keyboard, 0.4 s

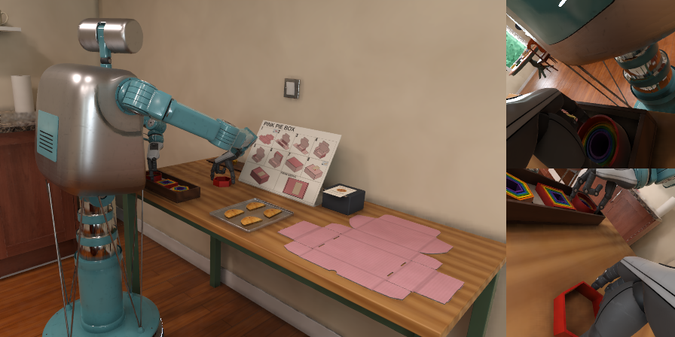R -112 538 1686, 0 100 0, -92 0 39, 60, tips 15 -4 124, 15 97 125, 7 44 74. L -408 519 1654, 1 100 -1, -18 1 98, 48, tips 16 -4 125, 15 -87 125, 6 -45 63. Base. Camera 562, 1 28 96, 100 -4 0

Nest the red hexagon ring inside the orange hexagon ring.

L> d1 f10 x15
